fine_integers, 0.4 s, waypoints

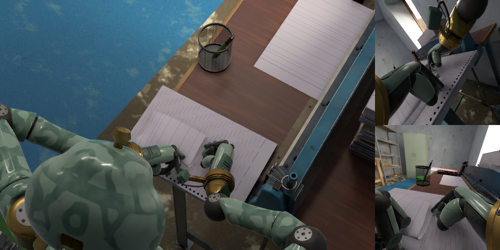R 439 55 30, 24 63 -73, 97 -17 17, 0, tips 18 37 67, 14 41 105, 5 36 62. L 356 83 31, 15 -39 -91, -83 45 -33, 0, tips 18 -37 68, 14 -40 104, 5 -37 63. Camera -34 -206 1309, 35 23 -91, 54 -84 -1
43853,5520,3027,-19690,-17748,-9244,0,1814,3710,6734,1437,4053,10470,488,3622,6233,35628,8329,3113,14829,-26120,6499,0,1768,-3707,6755,1449,-3976,10447,522,-3688,6264

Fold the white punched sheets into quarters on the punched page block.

43851,5596,2364,-19748,-17732,-9087,0,1811,3722,6736,1257,4668,10641,486,3628,6231,35646,8232,5275,14829,-26117,6495,0,1776,-3703,6724,1410,-4059,10432,506,-3708,6308
